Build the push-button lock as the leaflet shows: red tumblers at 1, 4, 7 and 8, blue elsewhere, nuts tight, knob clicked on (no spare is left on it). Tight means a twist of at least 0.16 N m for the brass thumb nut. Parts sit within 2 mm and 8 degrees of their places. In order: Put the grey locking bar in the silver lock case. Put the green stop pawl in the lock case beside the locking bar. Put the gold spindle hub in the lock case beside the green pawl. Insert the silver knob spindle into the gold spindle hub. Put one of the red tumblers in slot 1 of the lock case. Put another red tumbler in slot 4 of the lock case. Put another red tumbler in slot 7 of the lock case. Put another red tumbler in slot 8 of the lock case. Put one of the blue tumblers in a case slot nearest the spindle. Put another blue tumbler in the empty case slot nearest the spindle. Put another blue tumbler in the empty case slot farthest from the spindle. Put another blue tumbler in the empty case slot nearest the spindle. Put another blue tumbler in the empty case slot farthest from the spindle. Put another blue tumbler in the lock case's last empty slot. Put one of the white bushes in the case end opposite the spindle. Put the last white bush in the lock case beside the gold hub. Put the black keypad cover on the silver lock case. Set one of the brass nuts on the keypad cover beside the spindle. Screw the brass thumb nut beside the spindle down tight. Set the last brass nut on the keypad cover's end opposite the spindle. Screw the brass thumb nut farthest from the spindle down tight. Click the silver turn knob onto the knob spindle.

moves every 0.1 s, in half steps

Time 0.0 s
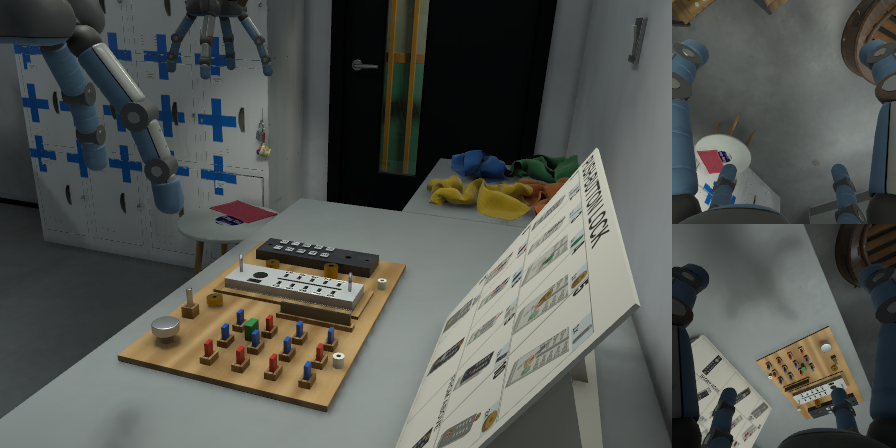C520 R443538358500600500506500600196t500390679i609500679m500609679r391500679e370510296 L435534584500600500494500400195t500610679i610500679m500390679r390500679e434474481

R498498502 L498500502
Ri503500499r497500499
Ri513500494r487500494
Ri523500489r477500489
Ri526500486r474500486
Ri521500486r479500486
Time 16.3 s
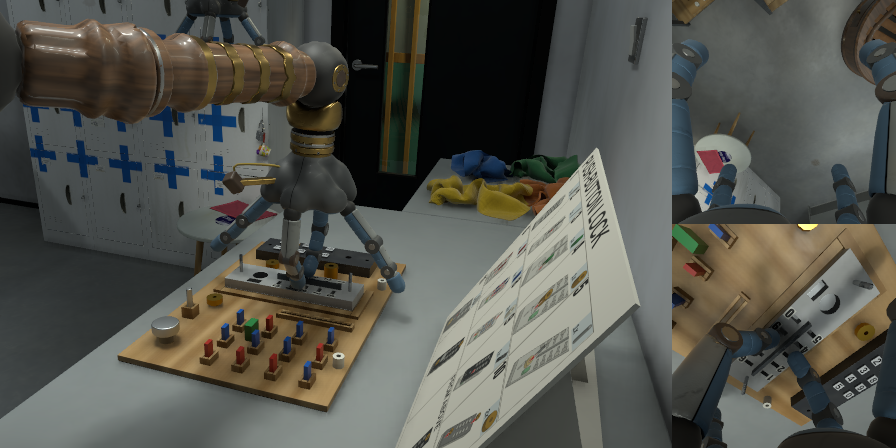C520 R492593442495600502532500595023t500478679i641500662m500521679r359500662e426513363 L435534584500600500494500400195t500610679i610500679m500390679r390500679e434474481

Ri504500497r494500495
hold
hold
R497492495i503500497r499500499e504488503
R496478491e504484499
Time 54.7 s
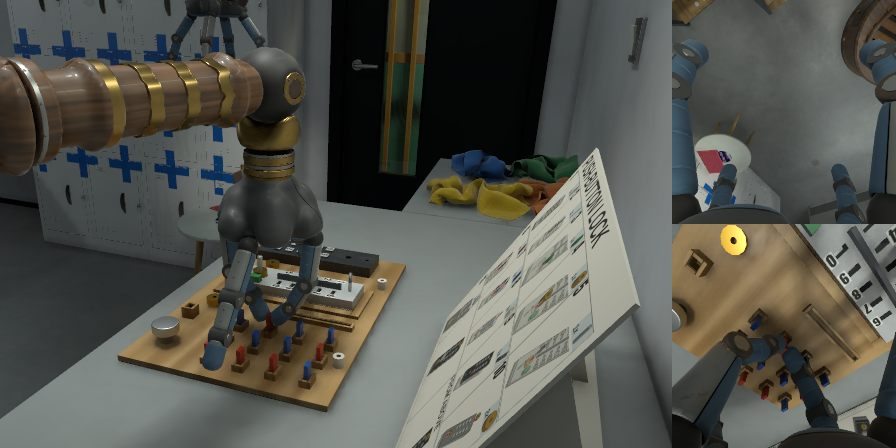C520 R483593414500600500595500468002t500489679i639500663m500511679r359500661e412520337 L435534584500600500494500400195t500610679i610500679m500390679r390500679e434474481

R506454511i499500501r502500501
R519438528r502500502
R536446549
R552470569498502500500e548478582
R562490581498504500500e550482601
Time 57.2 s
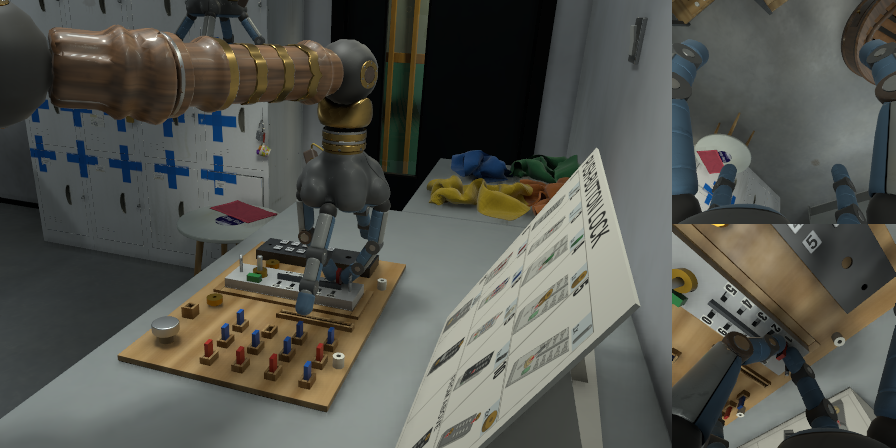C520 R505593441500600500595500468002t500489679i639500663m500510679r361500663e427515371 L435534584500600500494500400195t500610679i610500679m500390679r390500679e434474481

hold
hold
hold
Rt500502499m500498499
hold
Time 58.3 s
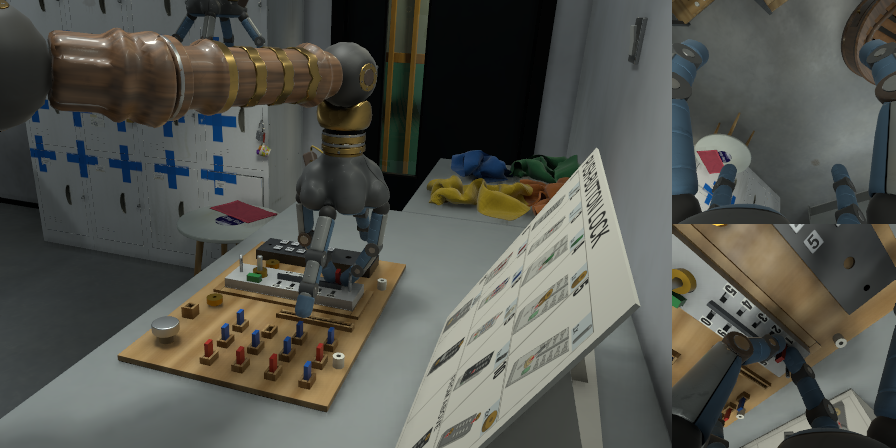C520 R505593441500600500595499468002t500489679i639500663m500511679r361500663e427516371 L435534584500600500494500400195t500610679i610500679m500390679r390500679e434474481

hold
R498496500
hold
hold
R500500500495500505500
R502500502490500508500
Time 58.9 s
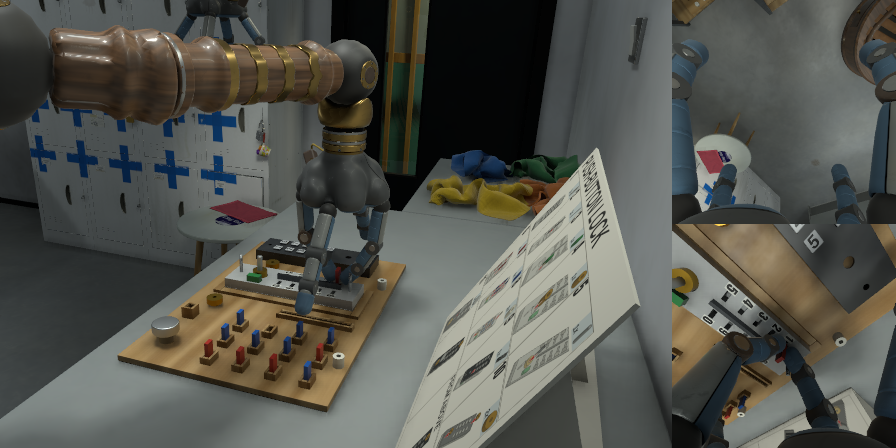C520 R505593441499600498595501468002t500489679i639500663m500511679r361500663e428515373 L435534584500600500494500400195t500610679i610500679m500390679r390500679e434474481

R501500504488500510500
R500500502488500508500
R498502500491500504500
R498504498
hold
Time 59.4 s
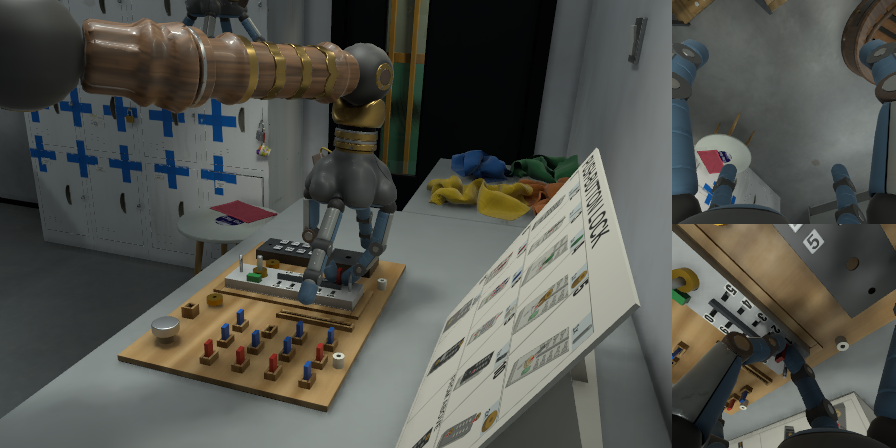C520 R506593442493599490594504467002t500489679i639500663m500510679r361500663e430513382 L435534584500600500494500400195t500610679i610500679m500390679r390500679e434474481

R496502497
hold
hold
R496496497
R496492497
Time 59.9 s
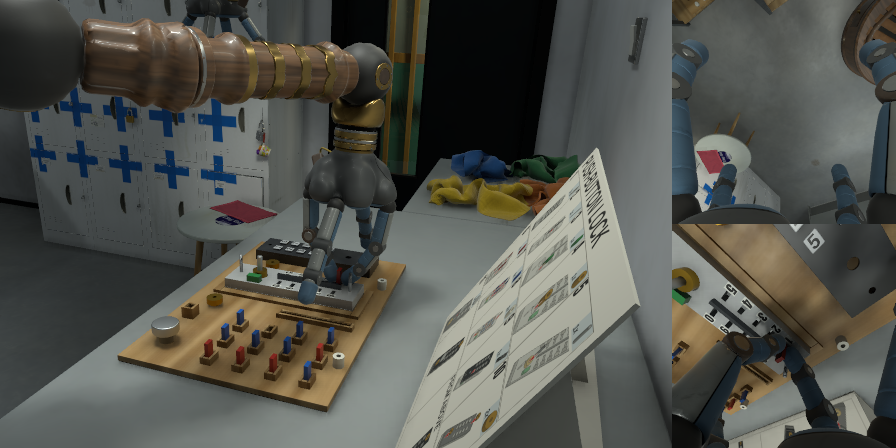C520 R505593442493599490594504467002t500489679i639500663m500511679r361500663e430513382 L435534584500600500494500400195t500610679i610500679m500390679r390500679e434474481

hold
hold
R496496499
hold
hold
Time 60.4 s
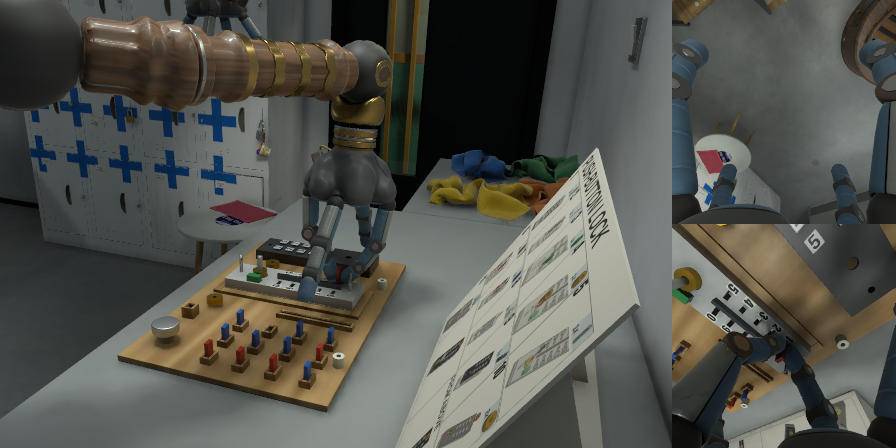C520 R505592442493599490594504467002t500489679i639500663m500511679r361500663e430513382 L435534584500600500494500400195t500610679i610500679m500390679r390500679e434474481

R498498500498500502500
R498500500496500501500
R498500502496500501500
R498500502496500501500
R498502502
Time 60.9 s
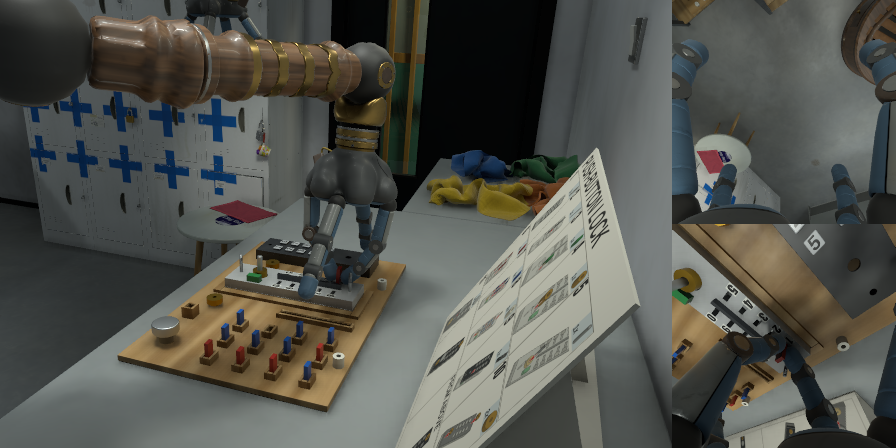C520 R505593442491599487594504467002t500489679i639500663m500511679r361500663e430512385 L435534584500600500494500400195t500610679i610500679m500390679r390500679e434474481

R498504500
hold
R496502497
Re504496511
hold
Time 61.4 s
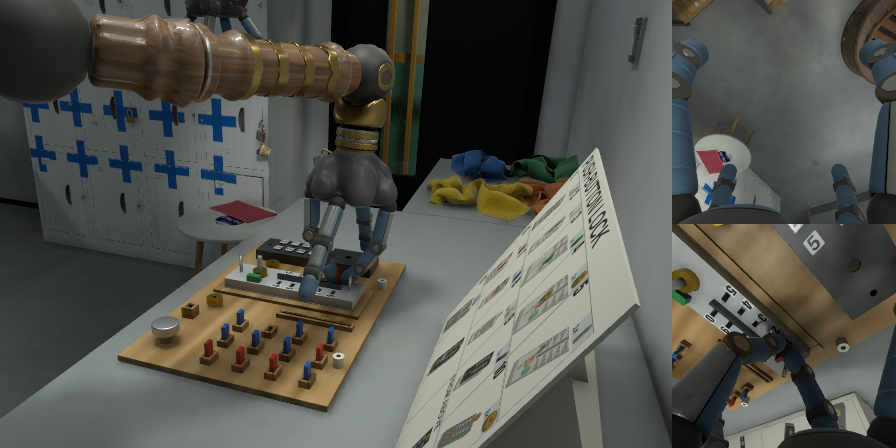C520 R505593442492599486594504467002t500489679i639500663m500510679r361500663e430512386 L435534584500600500494500400195t500610679i610500679m500390679r390500679e434474481

hold
R496496497500500502500
R496492497
R496492499500500500500
hold
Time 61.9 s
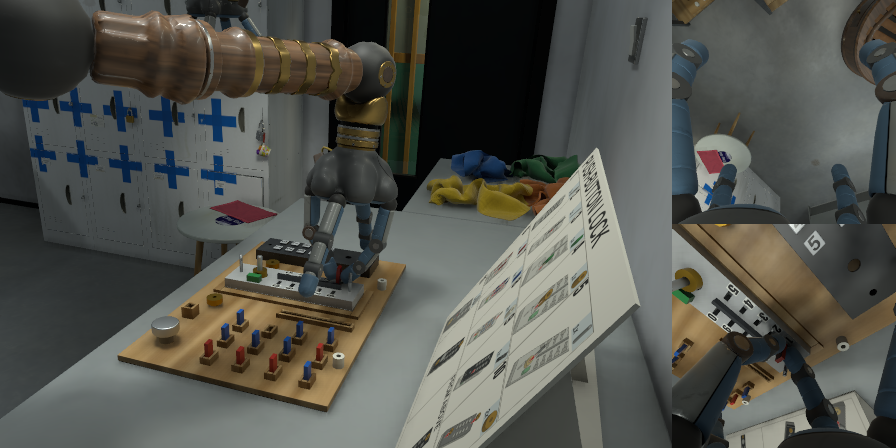C520 R505592442491599486594504467002t500489679i639500663m500511679r361500663e431511386 L435534584500600500494500400195t500610679i610500679m500390679r390500679e434474481

hold
R498498498
hold
hold
R496500497
R496502497
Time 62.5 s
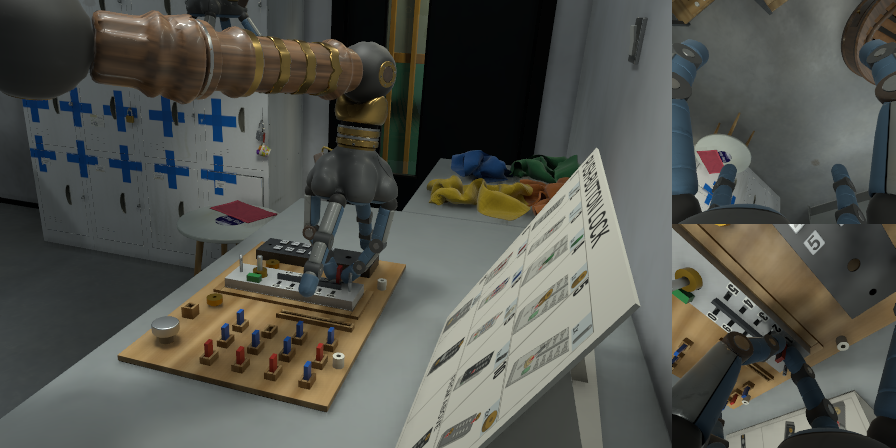C520 R505593442491599486594504467002t500489679i639500663m500511679r361500663e431511386 L435534584500600500494500400195t500610679i610500679m500390679r390500679e434474481

R498504498
R498504498
hold
R496502497
hold
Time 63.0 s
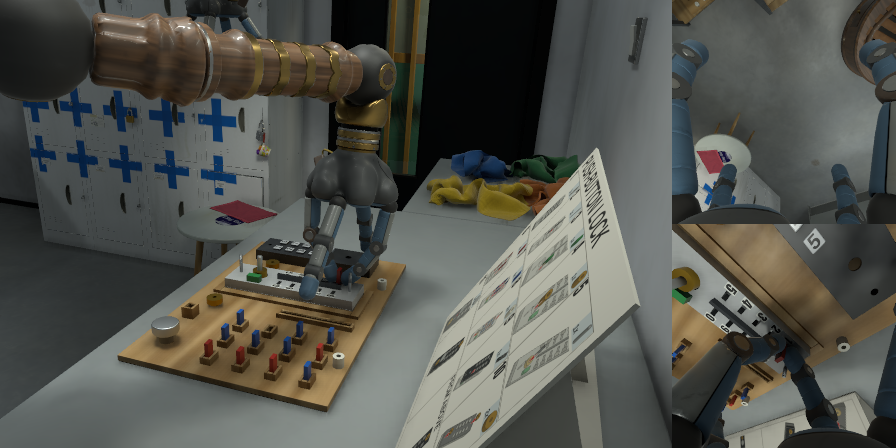C520 R506593442491599486594504467002t500489679i639500663m500510679r361500663e431511386 L435534584500600500494500400195t500610679i610500679m500390679r390500679e434474481

hold
R496496499
R496492499
R496492497
hold
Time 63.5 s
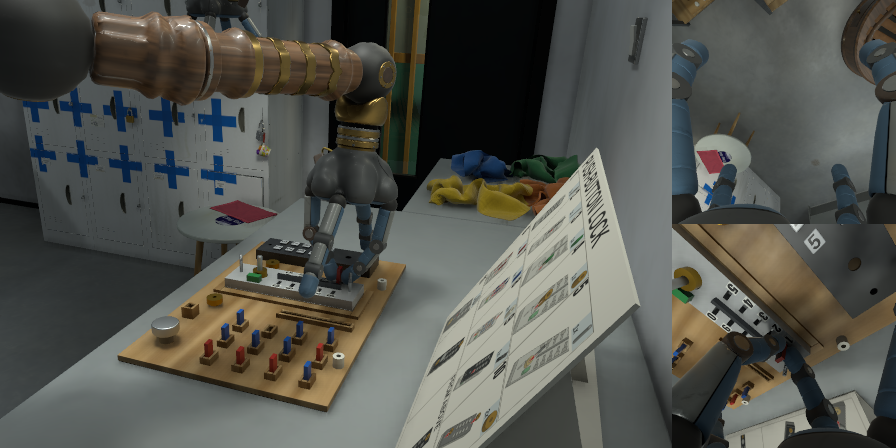C520 R505593442491599486594504467002t500489679i639500663m500511679r361500663e431511386 L435534584500600500494500400195t500610679i610500679m500390679r390500679e434474481

hold
hold
R498498500
R498500502
hold
hold
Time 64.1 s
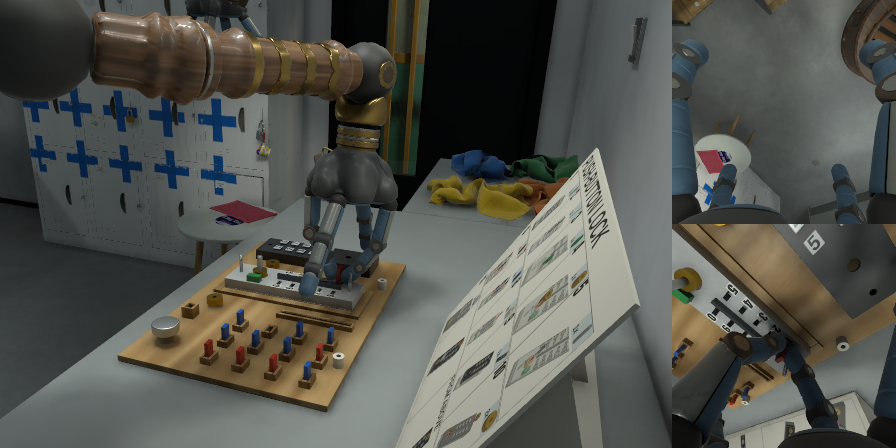C520 R505593442491599486594504467002t500489679i639500663m500511679r361500663e431511386 L435534584500600500494500400195t500610679i610500679m500390679r390500679e434474481

hold
R496498497
R496500497
R496500497
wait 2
R496500497
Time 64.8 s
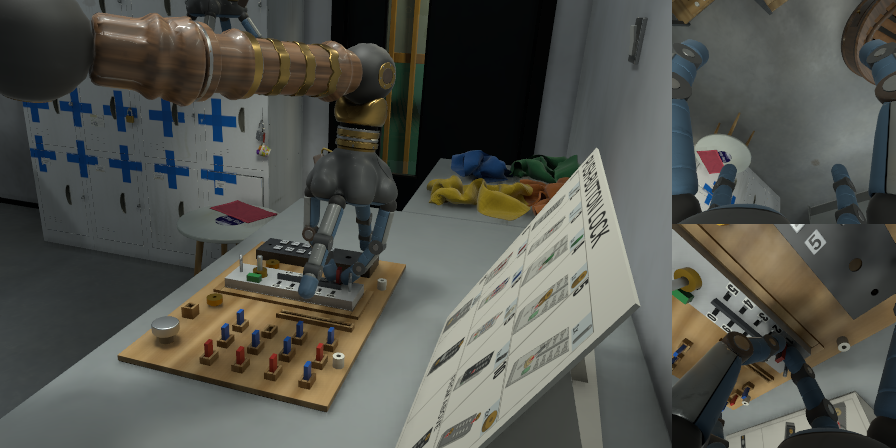C520 R505593442491599486594504467002t500489679i639500663m500511679r361500663e431511386 L435534584500600500494500400195t500610679i610500679m500390679r390500679e434474481

hold
R498502498
R498502500
R496502499
hold
hold
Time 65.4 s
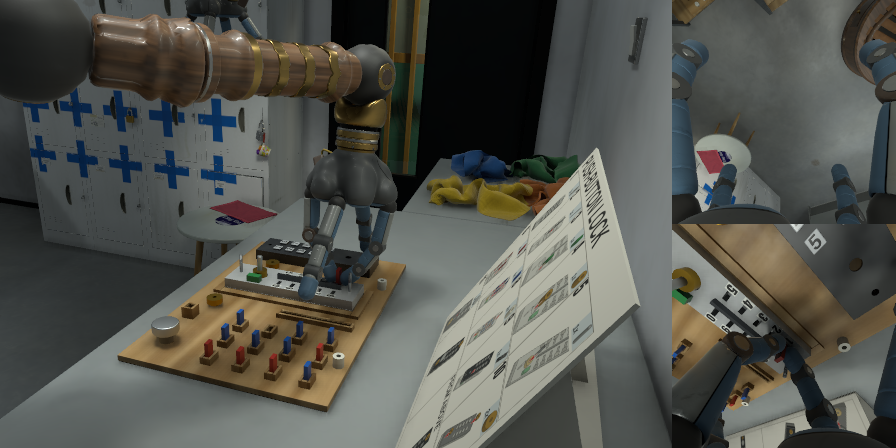C520 R505593442491599486594504467002t500489679i639500663m500510679r361500663e430512386 L435534584500600500494500400195t500610679i610500679m500390679r390500679e434474481

R496498499502500500500
R494494499504500499500
R490494498509500498500
R486496499511500496500
R488500500509500498500
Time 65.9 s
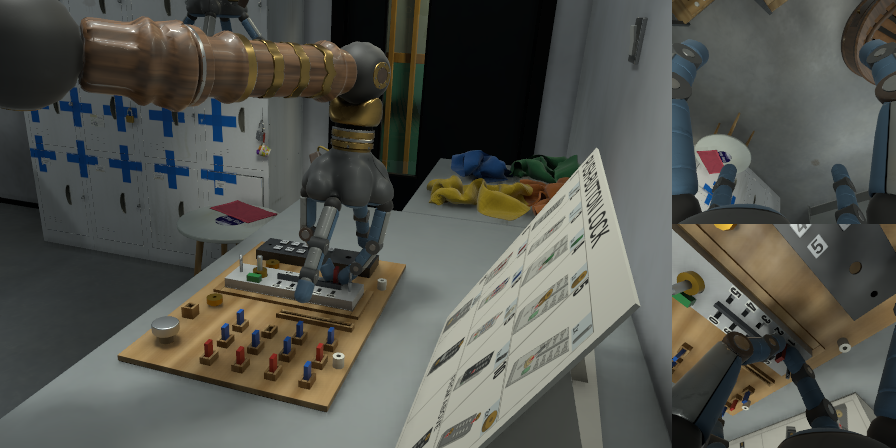C520 R504593442493599491595504468002t500489679i639500663m500511679r361500663e430513380 L435534584500600500494500400195t500610679i610500679m500390679r390500679e434474481

hold
R496502499
hold
hold
hold
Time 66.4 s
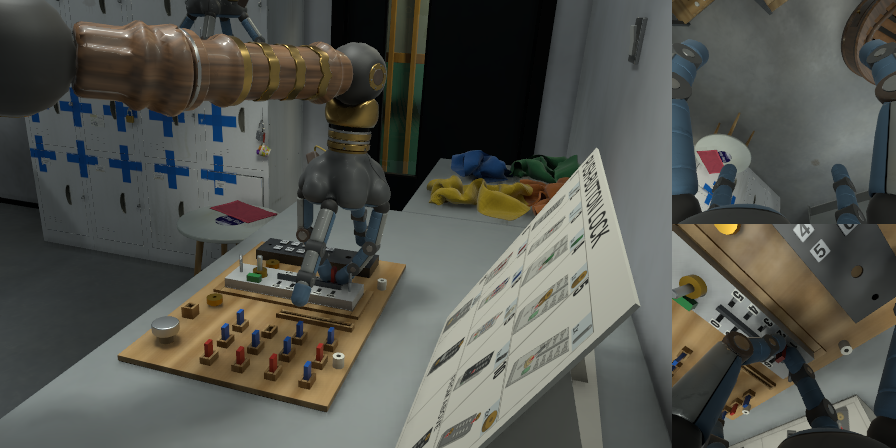C520 R503593443493600493595504468002t500489679i639500663m500510679r361500663e429514379 L435534584500600500494500400195t500610679i610500679m500390679r390500679e434474481

Rt500501500m500499500
Rt500499500m499500500
Rm500501500
Rt500498500m500502500
Rt500498500m500503500
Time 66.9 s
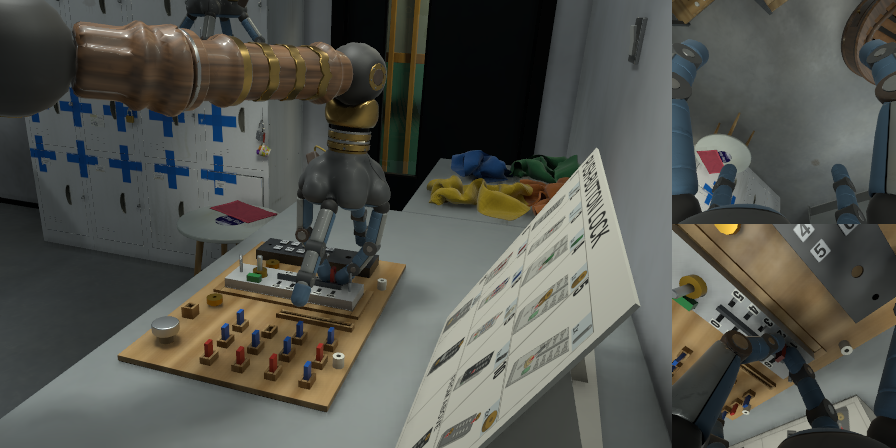C520 R503593442493600493595504468004t500487679i639500663m500511679r361500663e429514379 L435534584500600500494500400195t500610679i610500679m500390679r390500679e434474481

Rt500497499m500504500
Rt500498500m500505501
Rt500499500
R498494498502500498500m500504501
R496488497505500493500
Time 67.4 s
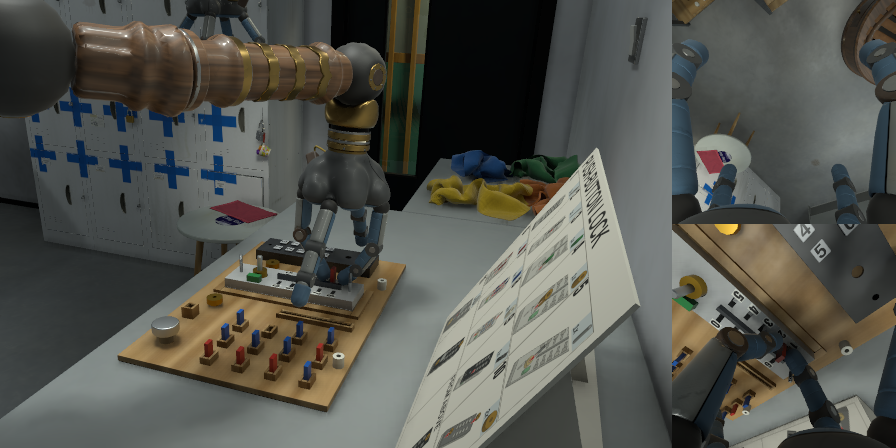C520 R503593442493600493595504468011t500485679i639500663m500515679r361500663e429514378 L435534584500600500494500400195t500610679i610500679m500390679r390500679e434474481

R495484495508498491500i502500498m500501500r498500498
R495482495510498492500i505500496m500499500r496500496
R497484495509500494500i505500496r495500495
R496490497505500497500i505500496r495500496
Re501496504
